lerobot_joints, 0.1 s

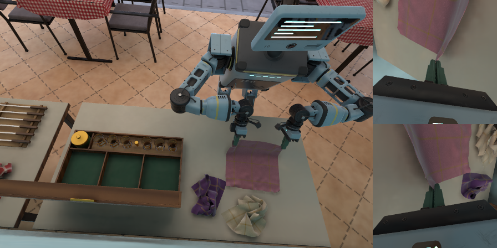R joints 112 37 -87 129 57 -93 1, 466 -121 88, 45 0 -89, 89 -1 45, 2. L joints 119 41 -95 130 59 -86 2, 468 140 87, 45 0 -89, -89 0 -45, 2. Torso joints 371. Base. Camera 918 -418 1022, -50 3 -86, -5 100 6
{"right_j1.pos": 111.7, "right_j2.pos": 37.1, "right_j3.pos": -87.0, "right_j4.pos": 129.0, "right_j5.pos": 57.4, "right_j6.pos": -93.0, "right_j7.pos": 0.6, "right_grip.pos": 2, "left_j1.pos": 119.1, "left_j2.pos": 40.9, "left_j3.pos": -95.1, "left_j4.pos": 130.2, "left_j5.pos": 59.4, "left_j6.pos": -86.1, "left_j7.pos": 1.5, "left_grip.pos": 1, "t1.pos": 370.6, "forward.pos": 0.0, "left.pos": 0.0, "turn_left.pos": 0.0}

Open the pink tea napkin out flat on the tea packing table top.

{"right_j1.pos": 109.8, "right_j2.pos": 37.2, "right_j3.pos": -88.5, "right_j4.pos": 131.7, "right_j5.pos": 54.8, "right_j6.pos": -93.6, "right_j7.pos": 3.2, "right_grip.pos": 0, "left_j1.pos": 117.2, "left_j2.pos": 40.8, "left_j3.pos": -96.5, "left_j4.pos": 132.9, "left_j5.pos": 57.0, "left_j6.pos": -87.2, "left_j7.pos": 4.3, "left_grip.pos": 0, "t1.pos": 370.6, "forward.pos": 0.0, "left.pos": 0.1, "turn_left.pos": 0.0}
